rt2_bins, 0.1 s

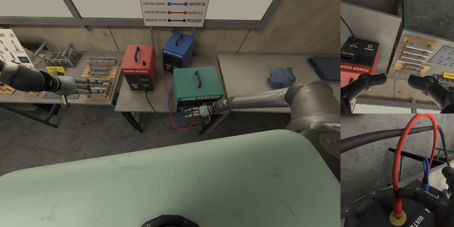R 463 -239 49, 16 64 -75, -1 77 64, 2, tips 0 -13 129, 23 77 145, 0 8 131, -23 78 146. L 532 372 389, 50 0 -87, 0 100 0, 30, tips 0 25 129, 23 -103 129, 0 -23 130, -23 -102 129. Base. Camera 116 -9 843, 44 -7 -90, -15 -99 0

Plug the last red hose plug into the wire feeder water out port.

0 129 128 127 128 128 128 255 128 128 128 128 128 128 128 128 128 128 128 128 128 128 128 128 128 128 195 128 128 128 128 128 128 128 128 128 128 128 128 128 128 128
